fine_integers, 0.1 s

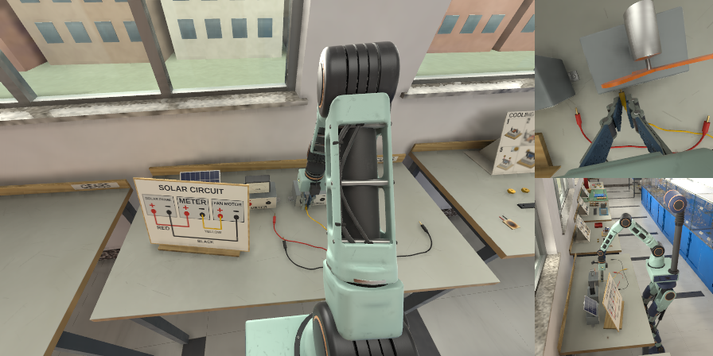R 505 -73 57, 6 0 -100, 0 -100 0, 11. Base. Camera 0 128 728, 70 -6 -71, -9 -100 0
50532,-7311,5684,-31368,44,-930,1061,0,0,0

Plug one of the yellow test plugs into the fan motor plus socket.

52023,-7398,5703,-31379,64,-1019,0,21,-1,0
